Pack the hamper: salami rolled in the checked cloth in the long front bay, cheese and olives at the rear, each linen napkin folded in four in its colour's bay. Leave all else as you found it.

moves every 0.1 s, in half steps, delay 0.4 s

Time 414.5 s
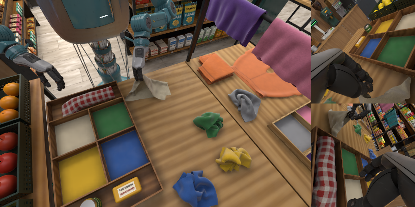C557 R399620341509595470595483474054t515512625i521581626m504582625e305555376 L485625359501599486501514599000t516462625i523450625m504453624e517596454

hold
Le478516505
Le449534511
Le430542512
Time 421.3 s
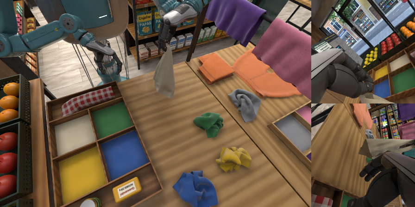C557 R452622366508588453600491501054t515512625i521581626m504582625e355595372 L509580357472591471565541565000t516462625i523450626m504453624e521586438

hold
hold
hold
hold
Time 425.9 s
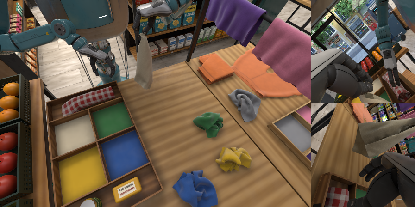C557 R443627368507594465599491495054t515512625i521581626m504582625e345594373 L487581374461591486586541532000t516461625i523450625m504453624e520588441

L511514490e518476495
L517522489501500497500e513488502
L522530486498494496500
L528534485498494496500
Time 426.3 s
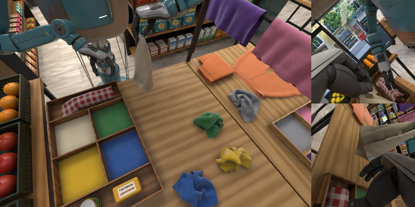C557 R443627368507594465599491495054t515512625i521581626m504582625e345594373 L487582373460591493590540516000t516461625i523450625m504453624e524583437

L531536486501494497500
L531536486501494497500
L528534485501490497500
L524532485502484495500
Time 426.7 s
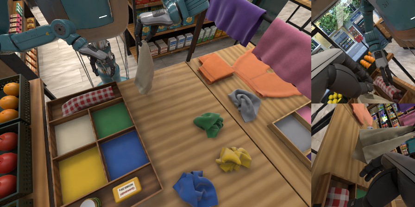C557 R443627368507594466599491495054t515512625i521581626m504582625e345594373 L491587370461592493591539515000t516461625i523450625m504453624e526580437

L524530485502480495500
L525528487503480496500
L525528487503478496500
L524528485501478497500
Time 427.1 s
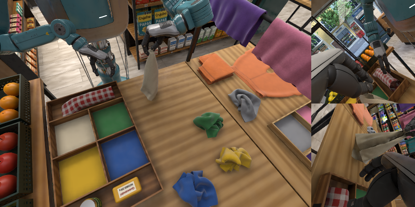C557 R443627368507594466599491495054t515512625i521581626m504582625e345594373 L497595366463593492590537520000t516461625i523450625m504453624e527581438

L524528485500478496500
L525528487502480495500
L527528486503480496500
L527530486503478496500
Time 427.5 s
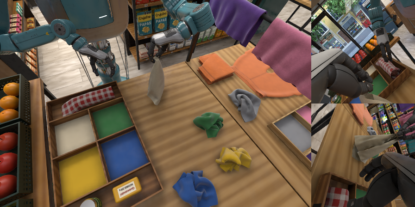C557 R443627368507594466599491495054t515512625i521581626m504582625e345594373 L502600364467594489588535533000t516461625i523450625m504453624e527582440

L524528485503478496500
L524528485500480496500
L524528485500480496500
L524528485503478496500
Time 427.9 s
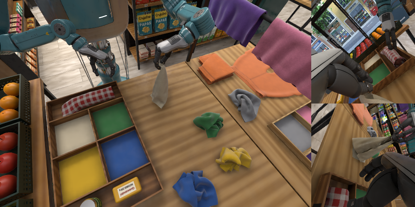C557 R443627368507594465599491495054t515512625i521581626m504582625e345594373 L507606360472595486582532547000t516461625i523450625m504453624e527583442

L526526484503478496500
L526526484503480496500
L526528484503480496500
L524526485500480496500
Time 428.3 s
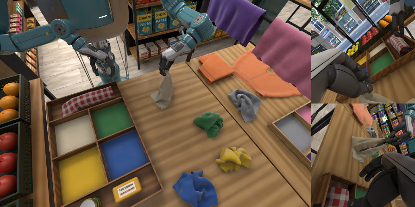C557 R443627368507594466599491495054t515512625i521581626m504582625e345594373 L514614357477596483574529561000t515461625i523450625m504453624e526585445

L520522487500482496500
L516514492501488497500
L509508495
L502502499500498500500
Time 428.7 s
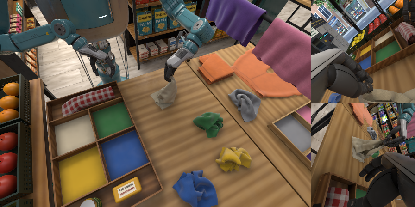C557 R443627368507594465599491495054t515512625i521581626m504582625e345594373 L519619353482597482564526572000t515461625i523451625m504453624e525586445

hold
hold
hold
hold
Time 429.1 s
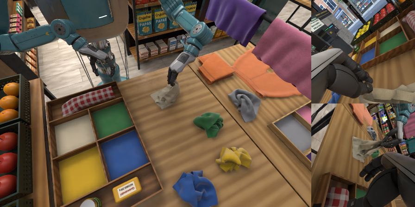C557 R443627368507594466599491495054t515512625i521581626m504582625e345594373 L522622352485597481559524577000t515461625i523451625m504453624e525587445

R508502498t500504500i500497500m500497500 L502502495500498500500
R517504498503498501500t500509500i500492500m500491500 L504506491500496500500
R529506499505496502500t500512500i500488500m500488500 L506510486500494500500
R535506498505494502500t500503500i500498500m500499500 L507514483500492500500
R537506497505494502500t500509498i500494499m500498499 L506514481498490501500
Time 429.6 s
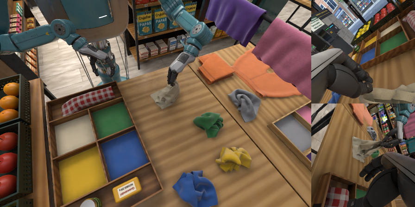C557 R443627368507594466599491495054t515512625i521581626m504582625e345594373 L522622352485597481559524577000t515461625i523451625m504453624e525587445

R538506496507494501500t500502500i500496500m500496500 L506514481497490499500
R538506496507494501500t500503499i500496499m500497499 L509514482499492498500
R538508496505494502500t501510498i499492498m500495499 L508514480500492500500
R537508497505494502500t500499500i500499500m501500500 L508514480498490501500
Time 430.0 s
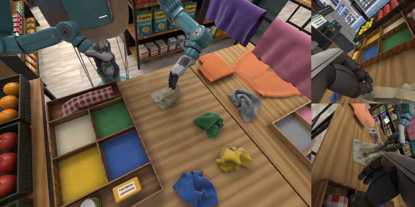C557 R451629367506595469600493498036t515522624i521573625m504574625e353594371 L524625348486597479554525581000t515461625i523451625m504453624e523587443

R537506497507496501500t500505499i500496500m500498500 L506514481498490501500
R538506498506496499500t499496501i500503501m500500501 L507514483500490500500
R539508498506494499500t500503500i500499500m500499500 L509514482500490500500
R538508496505494502500t500496501i500503500 L508514480497492499500
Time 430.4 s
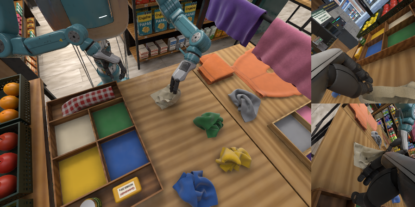C557 R459631366506596474600494502022t516530623i521565624m504569624e361594369 L525628344487597478548526584000t515461625i523451625m503453624e522587440

R537506497505494502500i500502500 L508514480497492499500
R537506497507494501500 L508514480500490500500
R537508497507494501500 L506514481500490500500
R538508496504494500500 L506514481498492501500
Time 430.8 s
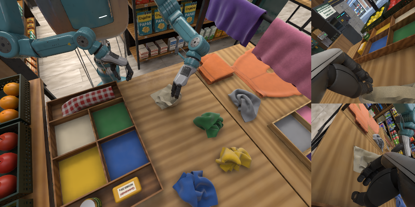C557 R467632366507598479600494506024t516529624i521566625m504568625e369593368 L527631340489596476542526587000t515461625i523451625m503453624e520587437

R537508497504494500500 L509512482498492501500
R530504498504496500500 L508510485497492499500
R520504499504498500500 L503508489499494498500
R512502501 L502504495
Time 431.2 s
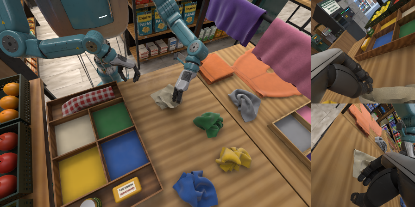C557 R475634366507598484599495510028t515525624i521568625m504568625e377591367 L529634336490596475537527589000t515461625i523451625m503453624e518586433

R504500500500500500500
hold
hold
hold
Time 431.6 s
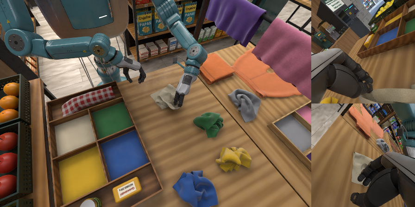C557 R480635365507599487599495512028t515525624i521568625m504568625e381590367 L530636333491596474533528590000t515461625i523451625m503453624e517586431

R500498500e501502493 L500498500e506506503
Re501510488 Le510516506
Re501520488 Le511526508
Re502526487 Le514532509
R499498498e503530485 L500498500e515536508
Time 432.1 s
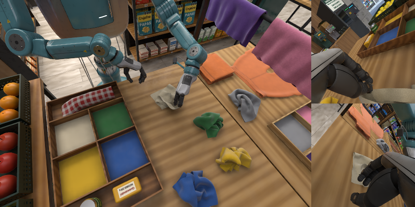C557 R480635365507599487599495512028t515525624i521568625m504568625e382590367 L530636333491596474533527590000t515461625i523451625m503453624e517586431

Re504532482 Le517540507
Re506534481 Le517540507
Re507532483 Le516538505
R500500500e508530485 Le515534503
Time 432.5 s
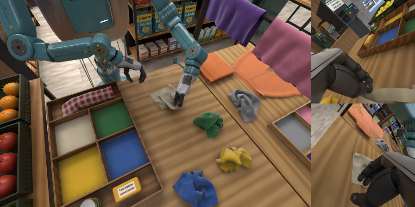C557 R480635365507599487599495512028t515525624i521568625m504568625e382594365 L530636333491596474533527590000t515461625i523451625m503453624e519591432

Re509528486 L500500500e514530502
Re509522486 Le512526501
Re506516490 Le508520498
R500502500 L500502500
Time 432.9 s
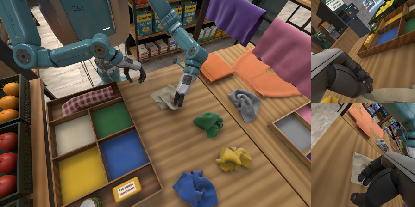C557 R480635365507599486599495512028t515525624i521568625m504568625e383602360 L530636333491596474533527590000t515461625i523451625m503453624e523601434

L500502500
hold
L500502500501500502500
hold
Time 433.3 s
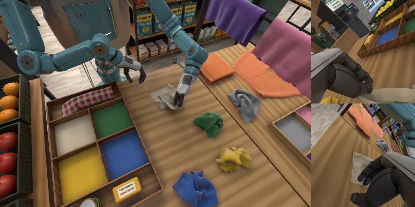C557 R480635365507599487599495512028t515525624i521568625m504568625e384606358 L530636333491596474533527590000t515461625i523451625m503453624e525605434

hold
L497500499
R496500497 L495500498 B500502500
R491500496 L491500496 B500505500
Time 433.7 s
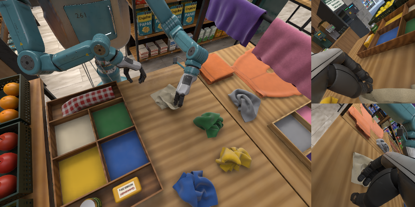C557 R480635365507599487599495512028t515525624i521568625m504568625e384606358 L530636333491596474533527590000t515461625i523451625m503453624e525605434

R486500494 L486502494 B500508500
R482500491 L482500491 B500510500
R478502489 L477500490 B500512500
R476502488 L476500488 B500513500
R474500489 L476502488 B500514501
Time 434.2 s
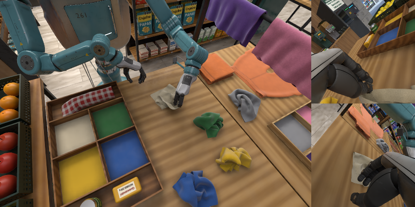C557 R480635365507599487599495512028t515525624i521568625m504568625e384606359 L530636333491596474533527590000t515461625i523451625m503453624e526606434

R475500491 L476500488 B500513501
R477500490 L477500490 B500512500
R479500491 L479500491 B500510500
R485500492 L483500493 B500508500
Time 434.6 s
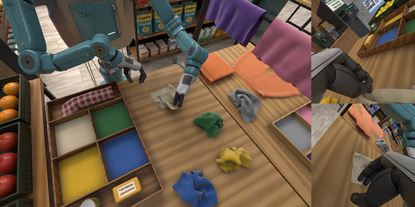C557 R480635365507599486599495512028t515525624i521568625m504568625e384606360 L530636333491596474533527590000t515461625i523451625m503453624e530606435

R491500496 L491500496 B500506500
L495500498
hold
hold
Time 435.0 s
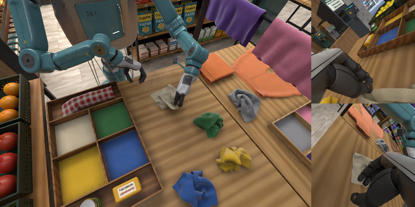C557 R480635365507599487599495512028t515525624i521568625m504568625e384606361 L530636333491596474533527591000t515461625i523451625m503453624e532607436

hold
hold
L500500500
Le484510495
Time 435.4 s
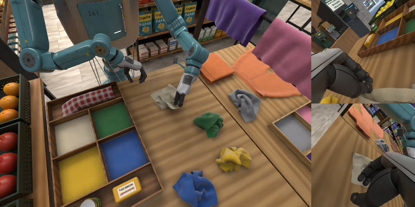C557 R480635365507599487599495512028t515525624i521568625m504568625e384606361 L530636333491596474533527590000t515461625i523451625m503453624e533607436

Le464520487
L500500500e455524483
Le451520480
Le450518477
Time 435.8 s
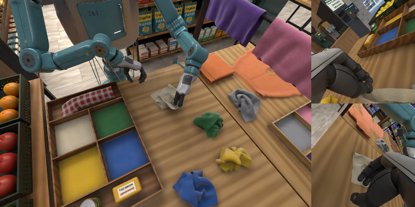C557 R480635365507599487599495512028t515525624i521568625m504568625e384606361 L530636333491596474533527590000t515461625i523451625m503453624e531608435

Le449514475
L500502500e451510476
Le470504486
hold
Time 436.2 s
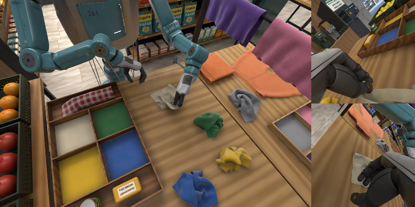C557 R480635365507599487599495512028t515525624i521568625m504568625e384606361 L530636333490596474533528590000t515461625i523451625m503453624e521612431

hold
hold
R512500498
R527502495503500501500
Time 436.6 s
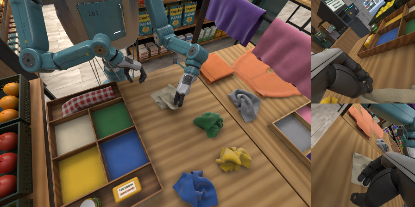C557 R480635365507599487599495512028t515525624i521568625m504568625e384606361 L530636333490596474533528590000t515461625i523451625m503453624e515614428

R543504491504500500500
R552504491504502500500
R554506490505502502500
R552508491505502502500
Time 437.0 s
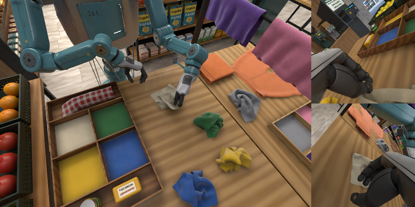C557 R483635365506599487599495512028t515525624i521568625m504568625e387606361 L530636333491596474533527590000t515461625i523451625m503453624e515614428

R550512492504500500500
R547514491504500500500
R544516493504502500500
R542516494504502500500
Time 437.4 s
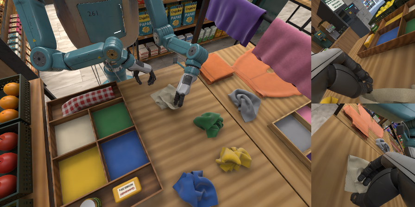C557 R494636363505600491599496511028t515525624i521568625m504568625e398604362 L530636333491596474533527590000t515461625i523451625m503453624e515614428

R537518494504502500500
R534520496504502500500
R531522499504500500500e532484506
R531522499504500500500e530476500
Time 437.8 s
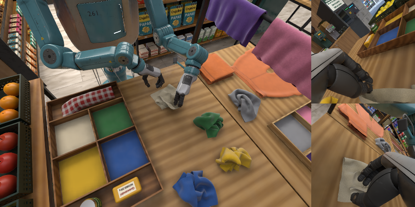C557 R503639362505600495599496510028t515525624i521568625m504568625e405602364 L530636333491596474533527590000t515461625i523451625m503453624e515614428

R527522500504502500500e529476499
R522526500503502501500e526482502
R522534502e526486507
R519540501e525488509
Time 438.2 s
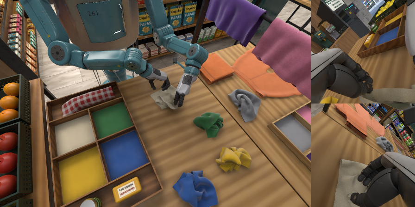C557 R511644361504600499600496509028t515525624i521568625m504568625e414598366 L530636333491596474533527590000t515461625i523451625m503453624e515613428

R514536502e519492510
R509524500e514496509
R504514500
hold
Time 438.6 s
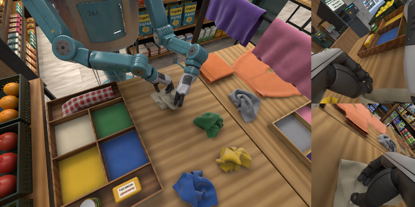C557 R516652362503600500600497508028t515525624i521568625m504568625e420595367 L530636333491596474533527590000t515461625i523451625m503453624e515613428

hold
hold
hold
hold
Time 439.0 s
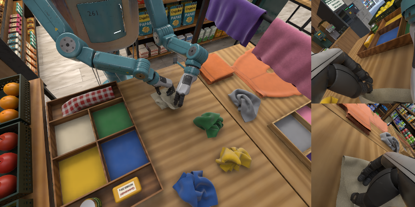C557 R517655362503600500600497508028t515525624i521568625m504568625e422594369 L530636333491596474533527590000t515461625i523451625m503453624e515613428

R500504500
R500506500
R500504500
R500502500
R500504500
hold
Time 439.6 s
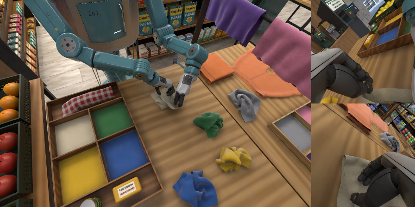C557 R517656362503600500600497508028t515525624i521568625m504568625e422595369 L530636333491596474533527590000t515461625i523451625m503453624e515613428

hold
hold
Ri500501501m500501501
R500502500t500504500i500497500m500496500
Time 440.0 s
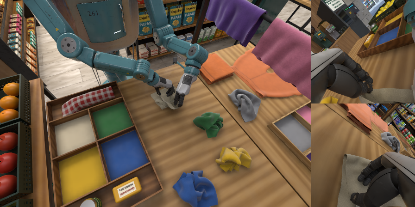C557 R517656362503600500600497508028t515525624i521568625m504568625e422595370 L530636333491596474533527590000t515461625i523451625m503453624e515613428

R500504500i500496500
R500506500t500504500i500495500m500495500
Rt500504500i500496500m500496500
Ri500495500m500496500
R499508498t500503500i500495500m500495500
Rt500504500i500495500m500496500
Ri500495500m500495500
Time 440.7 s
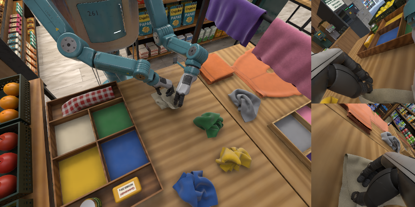C557 R517656362503600500600497508020t515529624i521564625m504564625e423595370 L530636333491596474533527590000t515461625i523451625m503453624e515613428

R500506500t500504500i500495500m500495500
Rt500504500i500495500m500495500
Rt500504500i500494500m500495500
Rt500505500i500494499m500495500
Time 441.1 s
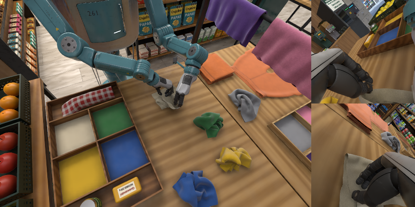C557 R517656362503600500600497508012t515532624i521558625m504558625e423595370 L530636333491596474533527590000t515461625i523451625m503453624e515613428

Rt500505500i500494498m500495500
Rt500505500i500496499m500495500
Rt500505500
R497508499t500506500
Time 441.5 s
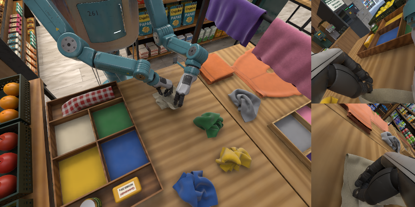C557 R517656362503600500600497508002t515535624i521552626m504552625e423595370 L530636333491596474533527590000t515461625i523451625m503453624e515613428

Rt500508499
Rt500508499
Rt501506498m500498499
R499508498t501510496i499494497m500497498
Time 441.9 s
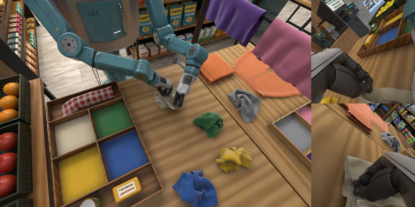C557 R517656362504600500600496508000t515538625i521549625m504547626e423595370 L530636333491596474533527590000t515461625i523451625m503453624e515613428

Rt502513495i499491497m500496498
hold
hold
hold
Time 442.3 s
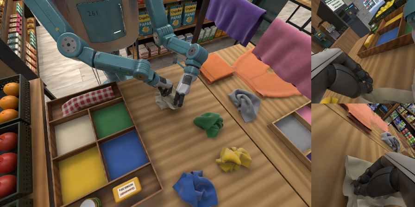C557 R517656362504600500600496508000t515541625i522550626m504547626e423595370 L530636333491596474533527590000t515461625i523451625m503453624e515613428

Rt502516494i497489496m501496498
Rt502518493i497488495m501495497
hold
Ri499487495
Rt504518493
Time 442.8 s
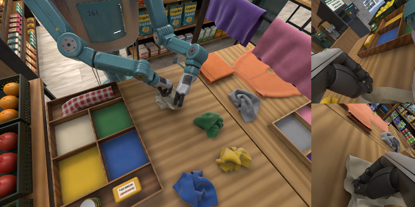C557 R517656362504600500600496508000t515542625i522549625m504546625e423595370 L530636333491596474533527590000t515461625i523451625m503453624e515613428

hold
hold
R497506499
hold
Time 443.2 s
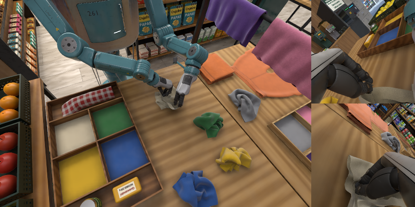C557 R517656362504600500600496508000t513542625i517550625m504545624e423595370 L530636333491596474533527590000t515461625i523451625m503453624e515613428

hold
R500498500
R499492498
R499484498e497486486
R500476500e497480481
R501474502e495482482
R500476504502502499500e493486483
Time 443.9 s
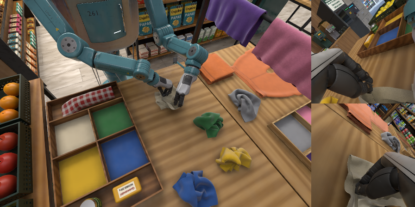C557 R517656362503600500600497508000t514542625i517550625m504545624e423595370 L530636333491596474533527590000t515461625i523451625m503453624e515613428

R497476508t501501500i504500500m500506501e491486482
R497476511499502498500e491484482
R497478515499502498500t501503499i503498499m500504500e491482482
R497478515502504499500t501511496i500492497m500499499e493480481
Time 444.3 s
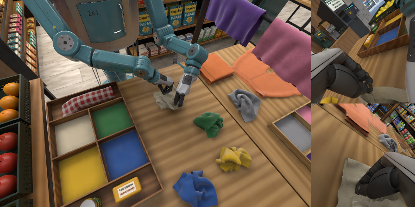C557 R517651362504600500600496508000t514542625i517550625m504545624e421591365 L530636333491596474533527590000t515461625i523451625m503453624e515613428

R497484515t502514494i499490496m500496498e495486487
R497488511t502516494i498489495
R499494507t502514495i499489496
Ri499489496
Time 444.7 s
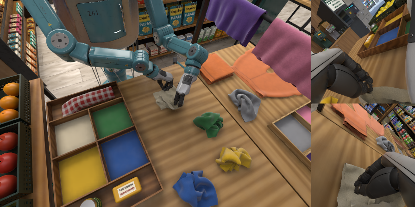C557 R517646365505600500600495506000t515543625i521552626m504550625e420588363 L530636333491596474533527590000t515461625i523451625m503453624e515613428

R500500500t502512496i499490497
Rt502508497i498493497m501498499
Rt502507498i499494498m500499500
Rt502507497
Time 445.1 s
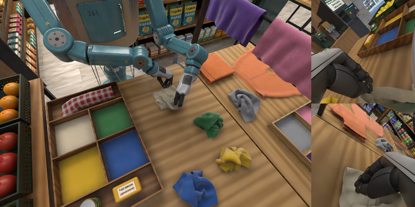C557 R516644367505600501600495505000t514545624i522551626m504549624e419586361 L530636333491596474533527590000t515461625i523451625m503453624e515613428

Rt502508497i499493497m500498499
Rt501505498i499495498m500499499
Rt502508497i499494497m501498499
Rt502512496i499491497m501497499
Rt502514495i499490496
